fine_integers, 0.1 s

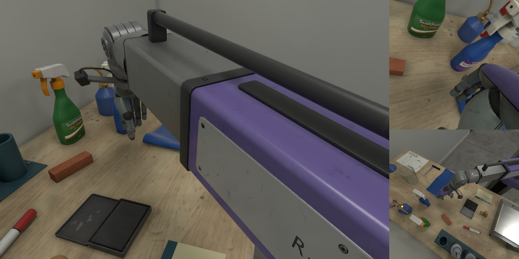R 595 -454 97, -10 12 -99, 61 -78 -15, 51, tips 15 14 122, 21 81 123, 4 81 123, -12 81 119, -28 83 106. Camera 278 4 405, 27 -82 -50, -95 -31 -1
59477,-45396,9698,-28348,-9711,885,5143,1506,1438,12183,2097,8081,12286,359,8081,12273,-1248,8143,11933,-2773,8283,10614

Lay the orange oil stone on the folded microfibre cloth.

64492,-42215,9303,-27407,-13912,611,5160,1508,1416,12183,2095,8100,12286,361,8085,12269,-1244,8126,11931,-2792,8301,10650
